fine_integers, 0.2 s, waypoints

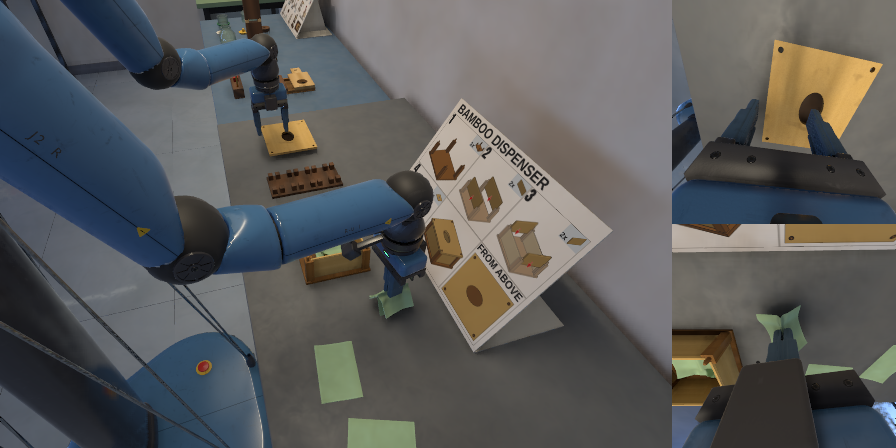R 522 -149 55, 1 0 -100, 11 -99 0, 2. L 448 496 56, 0 0 -100, 100 -6 0, 68. Base. Camera 262 -542 657, 25 68 -69, 94 -35 0
52199,-14939,5542,31367,1719,110,176,44755,49606,5557,22816,21588,-42,6775,0,0,0

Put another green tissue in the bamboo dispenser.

51838,-13769,10327,31377,1380,-46,0,44721,49626,5563,22813,21586,-35,6775,1,2,1
